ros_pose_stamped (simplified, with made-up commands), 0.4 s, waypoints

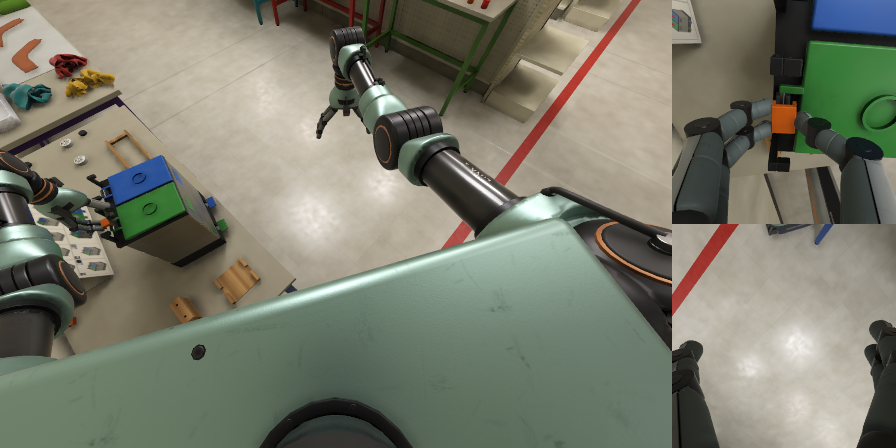R 664 -199 377, -12 3 -99, 19 98 1, 126, tips 0 -84 140, 12 82 142, -12 83 141. L 567 561 325, 0 0 -100, 32 -95 0, 17, tips 0 17 145, 12 -17 146, -12 -17 146. Base. Camera 114 -15 921, 40 -12 -91, -27 -96 0
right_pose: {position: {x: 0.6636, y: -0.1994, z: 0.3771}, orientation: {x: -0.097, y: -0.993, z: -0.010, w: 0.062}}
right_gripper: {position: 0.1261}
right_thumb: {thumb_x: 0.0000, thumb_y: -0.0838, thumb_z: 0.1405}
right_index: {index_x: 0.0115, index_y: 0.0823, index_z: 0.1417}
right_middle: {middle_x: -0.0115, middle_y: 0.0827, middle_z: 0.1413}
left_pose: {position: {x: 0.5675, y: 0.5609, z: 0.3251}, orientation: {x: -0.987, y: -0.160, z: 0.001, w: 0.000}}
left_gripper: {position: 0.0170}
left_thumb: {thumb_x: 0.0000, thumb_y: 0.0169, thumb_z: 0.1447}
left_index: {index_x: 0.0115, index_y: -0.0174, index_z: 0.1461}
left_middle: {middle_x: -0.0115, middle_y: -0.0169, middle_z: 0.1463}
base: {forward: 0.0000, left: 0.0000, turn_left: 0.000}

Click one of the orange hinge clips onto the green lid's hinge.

right_pose: {position: {x: 0.6638, y: -0.1996, z: 0.3772}, orientation: {x: -0.097, y: -0.993, z: -0.011, w: 0.062}}
right_thumb: {thumb_x: 0.0000, thumb_y: -0.0837, thumb_z: 0.1406}
right_index: {index_x: 0.0115, index_y: 0.0828, index_z: 0.1413}
right_middle: {middle_x: -0.0115, middle_y: 0.0828, middle_z: 0.1412}
left_pose: {position: {x: 0.5675, y: 0.5613, z: 0.3211}, orientation: {x: -0.989, y: -0.148, z: -0.001, w: 0.002}}
left_gripper: {position: 0.0020}
left_thumb: {thumb_x: 0.0000, thumb_y: 0.0018, thumb_z: 0.1379}
left_index: {index_x: 0.0115, index_y: -0.0052, index_z: 0.1418}
left_middle: {middle_x: -0.0115, middle_y: -0.0045, middle_z: 0.1419}
base: {forward: 0.0000, left: -0.0001, turn_left: 0.000}
